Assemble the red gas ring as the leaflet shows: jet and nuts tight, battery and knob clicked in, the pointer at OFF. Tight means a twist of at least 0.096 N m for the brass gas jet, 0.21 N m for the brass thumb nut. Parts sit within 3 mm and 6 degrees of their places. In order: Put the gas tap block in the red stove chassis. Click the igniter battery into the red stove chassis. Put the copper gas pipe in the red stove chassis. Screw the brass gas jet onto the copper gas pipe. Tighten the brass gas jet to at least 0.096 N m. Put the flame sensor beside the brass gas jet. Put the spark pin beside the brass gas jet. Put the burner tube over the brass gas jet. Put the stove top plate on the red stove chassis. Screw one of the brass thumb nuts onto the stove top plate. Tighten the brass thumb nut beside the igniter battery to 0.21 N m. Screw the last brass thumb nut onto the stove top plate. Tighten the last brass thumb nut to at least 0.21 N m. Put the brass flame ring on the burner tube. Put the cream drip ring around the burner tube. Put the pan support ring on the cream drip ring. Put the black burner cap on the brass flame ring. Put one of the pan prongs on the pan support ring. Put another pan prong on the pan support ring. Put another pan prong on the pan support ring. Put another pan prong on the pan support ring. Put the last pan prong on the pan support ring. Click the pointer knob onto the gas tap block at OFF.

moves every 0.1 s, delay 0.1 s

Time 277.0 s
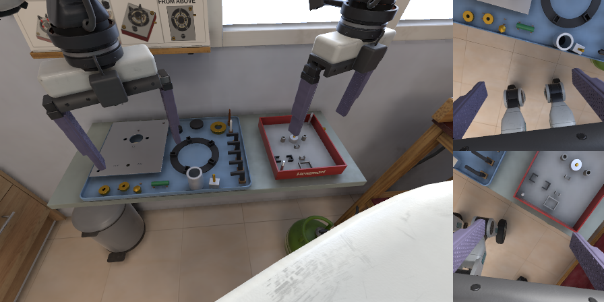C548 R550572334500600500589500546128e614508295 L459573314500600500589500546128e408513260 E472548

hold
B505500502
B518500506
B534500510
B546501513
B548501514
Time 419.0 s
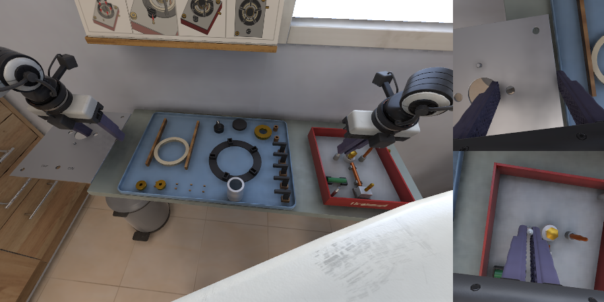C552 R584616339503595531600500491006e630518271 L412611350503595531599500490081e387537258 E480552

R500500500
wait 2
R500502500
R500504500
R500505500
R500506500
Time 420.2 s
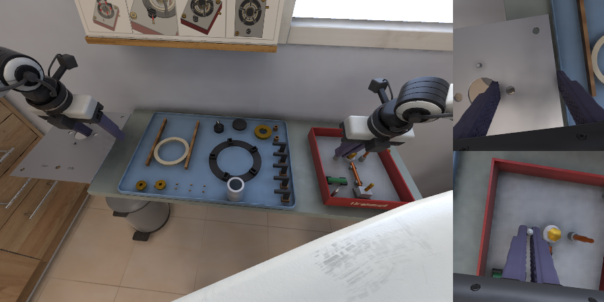C552 R584619339503595531600500491006e630521272 L412611350503595531599500490081e387537258 E480552

hold
R500500500500500500513
hold
hold
hold
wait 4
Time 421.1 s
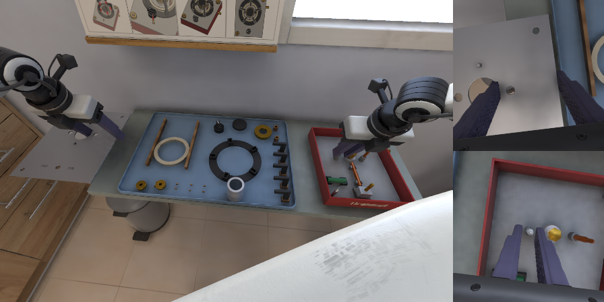C552 R584619339503595531600500491019e630521272 L412611350503595531599500490081e387537258 E480552

R500495500
R500487500
R500481500
R500480500
R500480501
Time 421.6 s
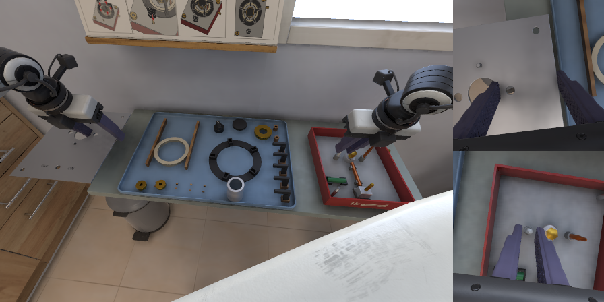C552 R584613339503595531600500491019e630518270 L412611350503595531599500490081e387537258 E480552

R500481500
R500485500
R500493500
hold
hold
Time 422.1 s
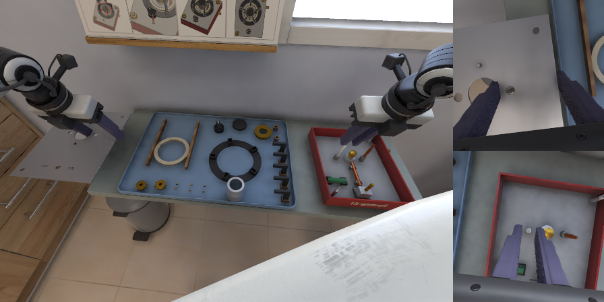C552 R584606340503595531600500491019e630514268 L412611350503595531599500490081e387537258 E480552

hold
R491497496498506501540
R483495492496512501540
R479494491496514501540
R478494491496514501540
R477496491496515501540
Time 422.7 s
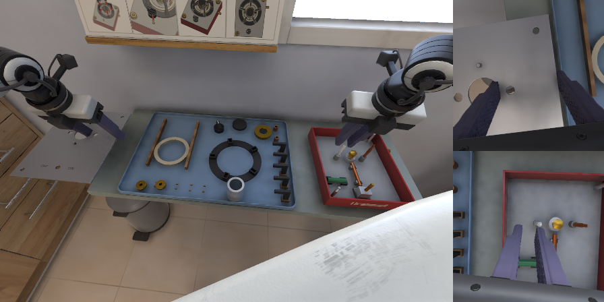C552 R578604337506596526597500477019e630522272 L412611350503595531599500490081e387537258 E480552

R475500490497517502524
R474501489498518502500
R473500490498518502500
R472499490498517502500e475533526
R472499490498517502500e477516526
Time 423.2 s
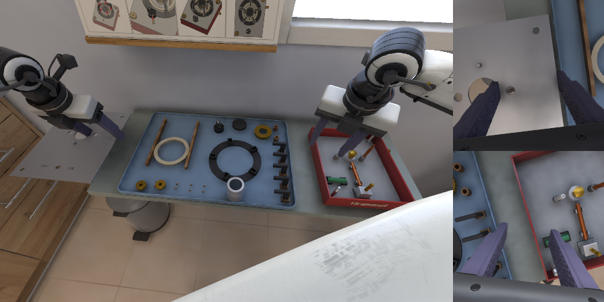C552 R562603331509598518583502445062e620558288 L412611350503595531599500490081e387537258 E480552

R472500490498518502500e478509524
R472500489498518503500e479505523
R472500489498517503500e480502521
R472500489498517503500e480500520
R472500490498518503500e480497519
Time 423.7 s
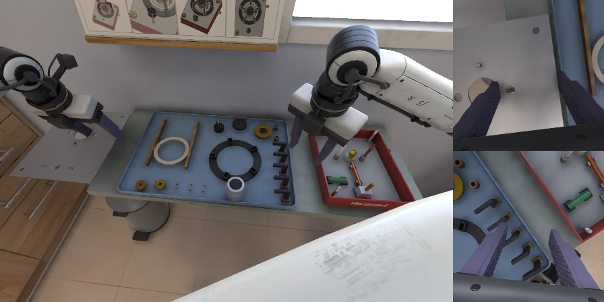C552 R547603326510599511560503420062e608560301 L412611350503595531599500490081e387536258 E480552

R472500490498518503500e481495518
R472500490498518503500e481493517
R472500489498518503500e482492516
R472499489498517504500e482491515
R472499489498517504500e482489514
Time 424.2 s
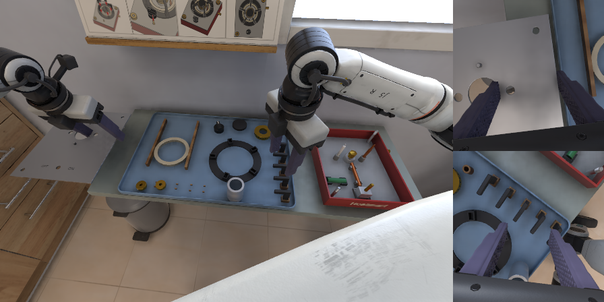C552 R533603321508600505533502406062e599558309 L412611350503595531599500490081e387537258 E480552

R472499490498518503500e482487514
R472500490498517503500e482486513
R474504492498513503500e484490510
R478509493499508503500e486493507
R480511493500506502500e487495506
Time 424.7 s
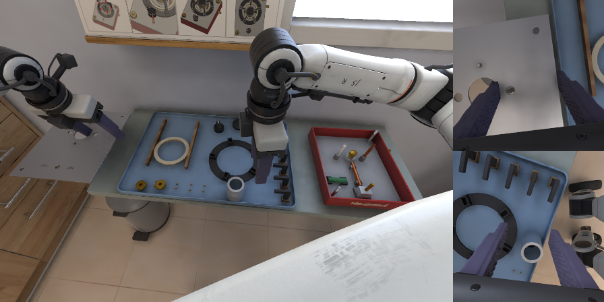C552 R516604315504600500502499400062e587551317 L412611350503595531599500490081e387536258 E480552

R479511493500506502500
R479511493500506502500
R481511493500505502500
R488507496500503502500
hold
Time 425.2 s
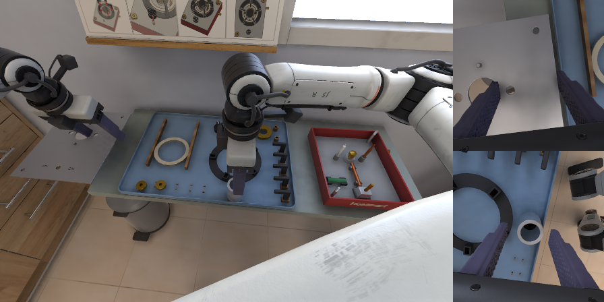C552 R506610312501600499491499400062e579554319 L412611350503595531599500490081e387537258 E480552

hold
hold
R502510499
R503520499
R502519499
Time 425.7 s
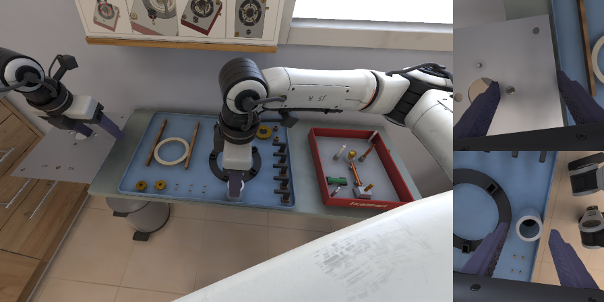C552 R506614312500600499491499400062e581556318 L412611350503595531599500490081e387537258 E480552

R501514500
R500512500
R500510500
R500506500
hold
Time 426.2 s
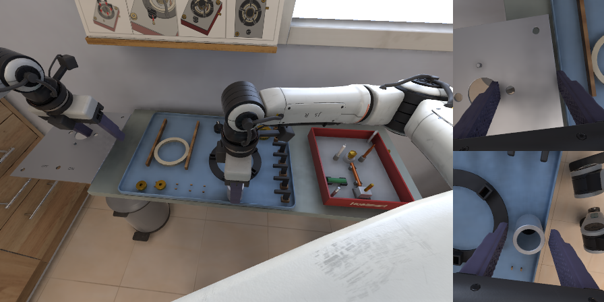C552 R506621312500600499491499400062e581558318 L412611350503595531599500490081e387537258 E480552

hold
hold
R500500500501500500494
hold
R500500499500500500500
hold
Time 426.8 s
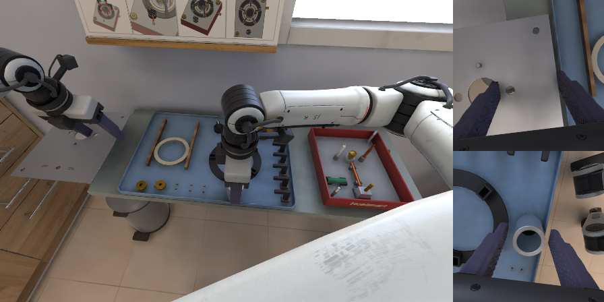C552 R506621312500600500491500400056e581558317 L412611350503595531599500490081e387537258 E480552

R500500500500500500494
hold
R500500500500500500494
hold
R500500500500500500494
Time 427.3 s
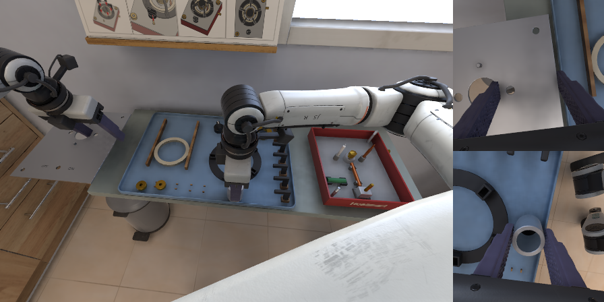C552 R506621312500600500491500400044e581558317 L412611350503595531599500490081e387537258 E480552

hold
R501500500500500500494
hold
hold
hold
R500493500
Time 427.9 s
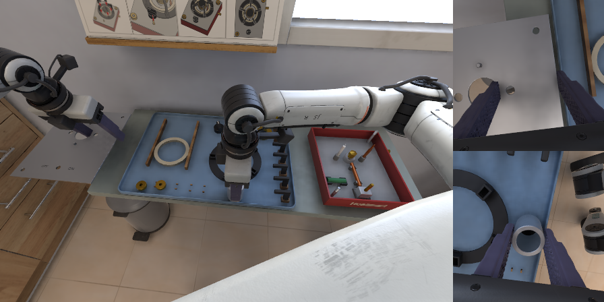C552 R506621312500600500491500400043e581558317 L412611350503595531599500490081e387537258 E480552

R499487500
R499485500
R501485500
R506481501
R512477503
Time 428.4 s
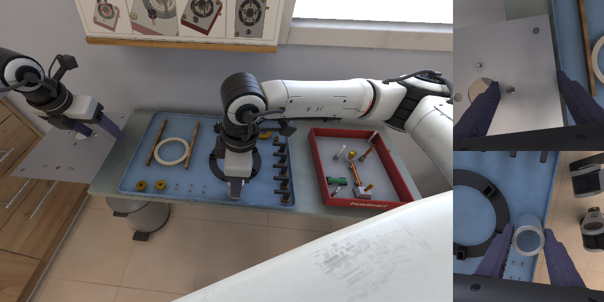C552 R506614312500600500491500400043e582555318 L412611350503595531599500490081e387537258 E480552

R515475504
R518477504
R528484508
R540491513
R546494516
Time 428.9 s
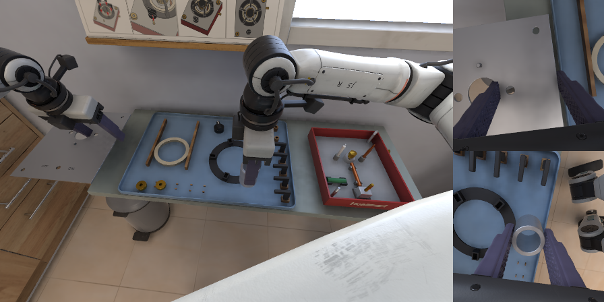C552 R518603315500600500491500400043e595549314 L412611350503595531599500490081e387537258 E480552

R546494516
R545494516
R546494516
R546494516
R546494516
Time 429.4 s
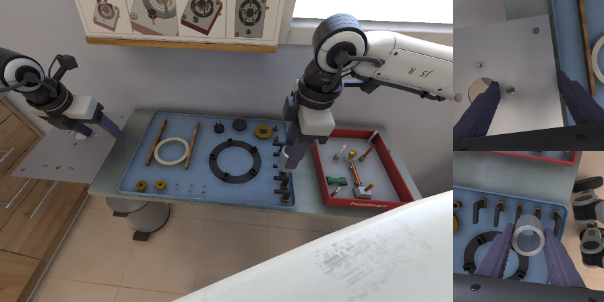C552 R541601323500600500491500400043e613544301 L412611350503595531599500490081e387537258 E480552

R545495516
R545495516
R546494516
R546495515
R539498512
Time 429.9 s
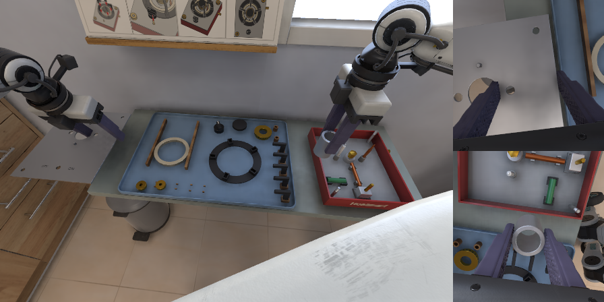C552 R566598332500600500491500400043e625539286 L412611350503595531599500490081e387537258 E480552

R531499509
R528500507
R528500507
R529500507
R527501506
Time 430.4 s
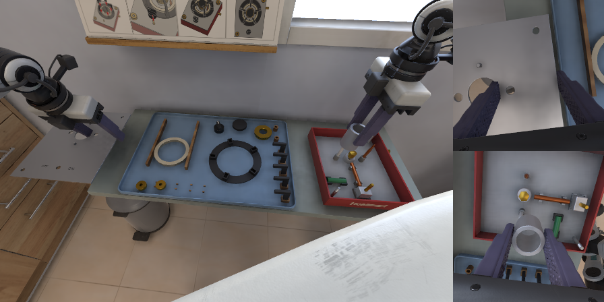C552 R586597338500600500491500400043e630535276 L412611350503595531599500490081e387537258 E480552

R520508505
R512514504
R505516503
R501515501
R500514500
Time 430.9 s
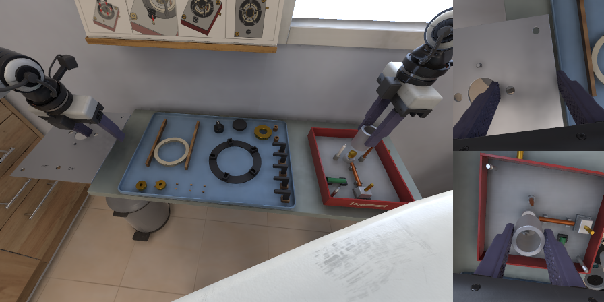C552 R594603340500600500491500400043e631534274 L412611350503595531599500490081e387537258 E480552

R500513499
R500508499
hold
hold
R500501500
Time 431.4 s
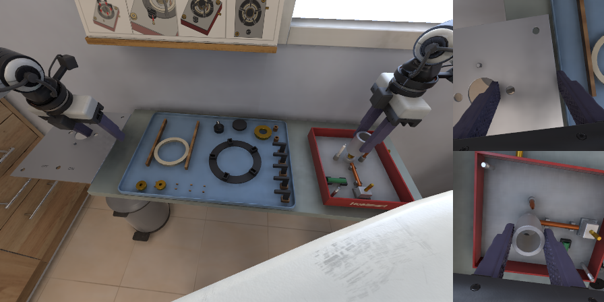C552 R594608340500600500491500400043e631535274 L412611350503595531599500490081e387537258 E480552

R501503500
R501504500
R501504499
R501506499
R501508499
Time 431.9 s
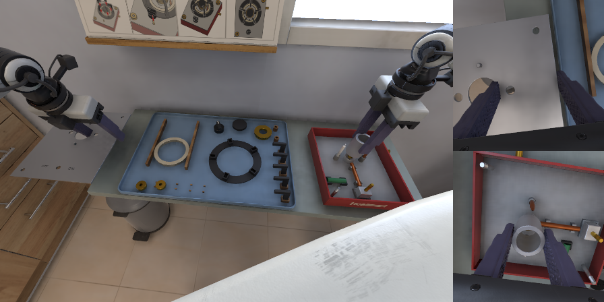C552 R594611340500600500491500400043e631535274 L412611350503595531599500490081e387537258 E480552

R500509500
R500509500
R500507500
R500505500
R500504500
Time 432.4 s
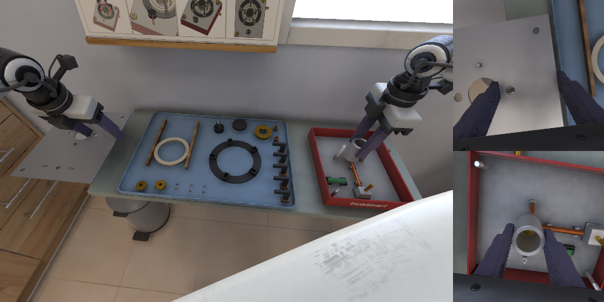C552 R594615340500600500491500400043e630535275 L412611350503595531599500490081e387537258 E480552

R500504500
hold
hold
hold
R500501500
R500503500
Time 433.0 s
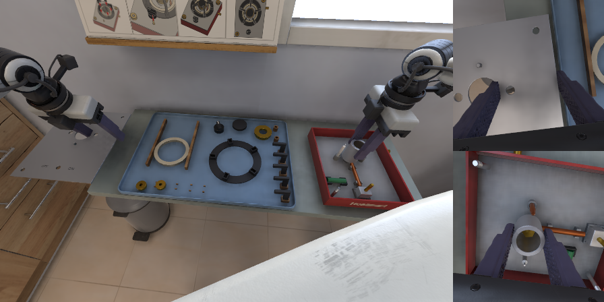C552 R594616340500600500491500400043e630535275 L412611350503595531599500490081e387537258 E480552

R500505499
R500504499
R500503499
R500502500
R500502500
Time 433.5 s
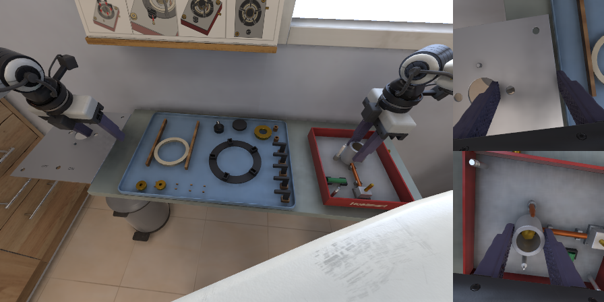C552 R594618339500600500491500400043e630536275 L412611350503595531599500490081e387537258 E480552

R500502500
hold
hold
R500500500500500500515
R501500500500500500513
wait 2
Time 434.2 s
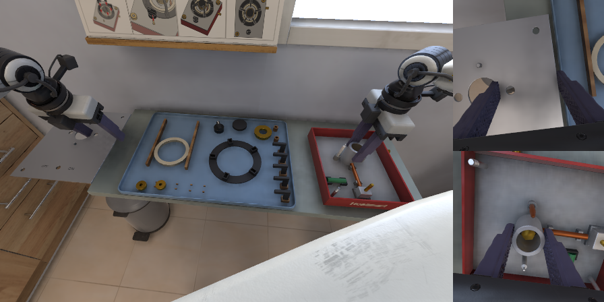C552 R594619340500600500491500400057e630536276 L412611350503595531599500490081e387537258 E480552

hold
hold
hold
hold
R500495500
R500486499
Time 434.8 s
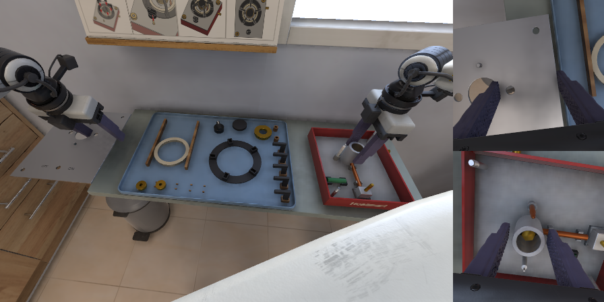C552 R594619340500600500491500400056e630536275 L412611350503595531599500490081e387537258 E480552

R499479499
R500477499
R500477500
R500478500
R500483500
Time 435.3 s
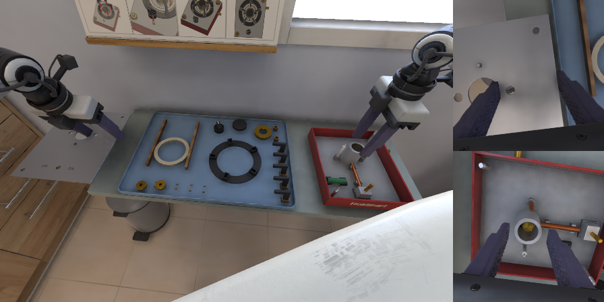C552 R594609339500600500491500400056e631534274 L412611350503595531599500490081e387537258 E480552

R500492500
hold
hold
R501500499
L508499499
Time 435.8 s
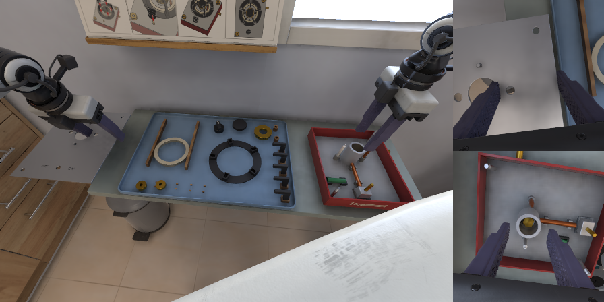C552 R594604339500600500491500400056e631534274 L412611350503595531599500490081e387537258 E480552

L524500499
L536501499
L539500499
R500500500 L538500499
L537501499
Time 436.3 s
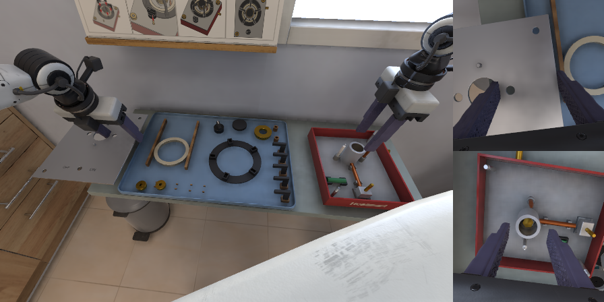C552 R594604339500600500491500400056e631534274 L430612350503595531600501490081e392536263 E480552

L537501498
L538501498
L538501499
L538501499
L534502499
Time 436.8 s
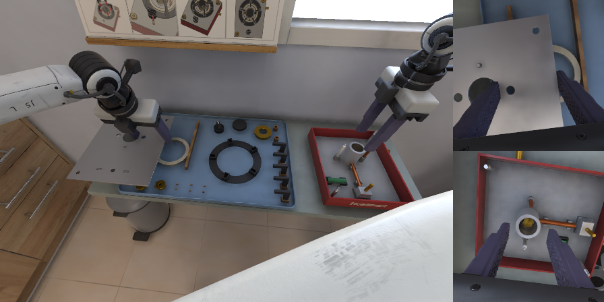C552 R594604339500600500491500400056e631534274 L448613349503595531599500490081e400537269 E480552

L529505499
L524507499
L523507499
L522507499
L523507498
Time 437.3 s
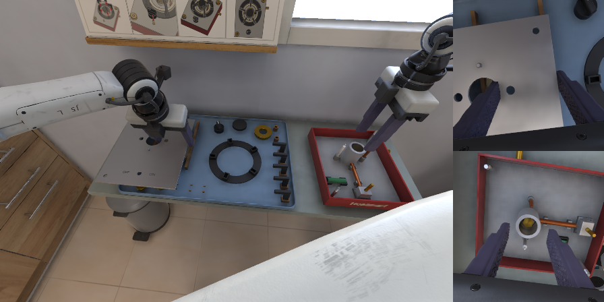C552 R594604339500600500491500400056e631534274 L463617349503595531599500490081e409538275 E480552

L518508498
L509508499
L503509500
L502509499
L502509499
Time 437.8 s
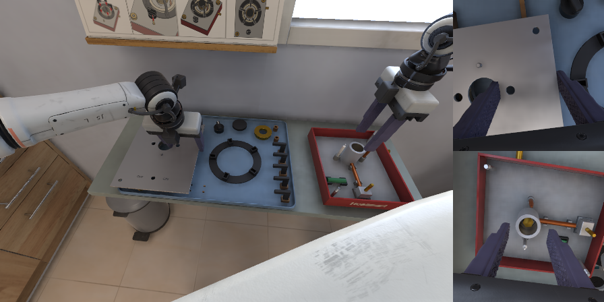C552 R594604339500600500491500400056e631534274 L470623348503595531599500490081e414541277 E480552

L501508500
L500506500
hold
hold
hold
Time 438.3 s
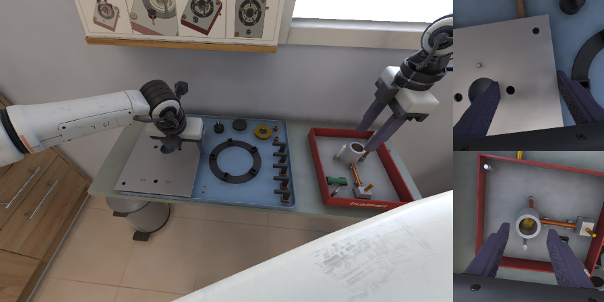C552 R594604339500600500491500400056e631534274 L470626348503595531599500490081e415544277 E480552

L500500499
L500501500
L500502500
L500502500
L500502499
L500502499
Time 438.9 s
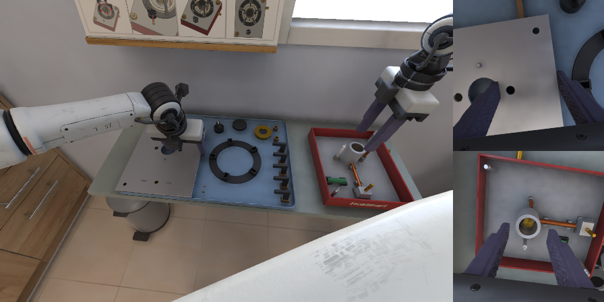C552 R594604339500600500491500400056e631534274 L470628348503595531599500490081e416545277 E480552

hold
hold
L499500500500500500514
L499500500500500500512
hold
